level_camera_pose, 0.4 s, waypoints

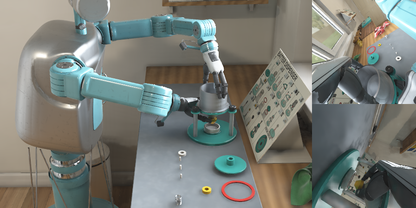R 182 789 1455, 82 37 -44, 48 -2 88, 15, tips 15 26 125, 15 67 126, 6 45 63. L 187 670 1451, 0 100 1, -38 0 92, 96, tips 14 12 123, 21 -107 124, 4 -103 125. Base. Camera 865, -1 45 89, 100 3 0
R546697614582537456548498588015t500500500i500500500m500500500 L547667613500600501462500592096t500500500i500500500m500500500 B500500500

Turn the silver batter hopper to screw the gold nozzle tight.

R546697614582538456548498588000t502514497i501489497 L547668613500600501406500535096t501507497i500487491m500490497
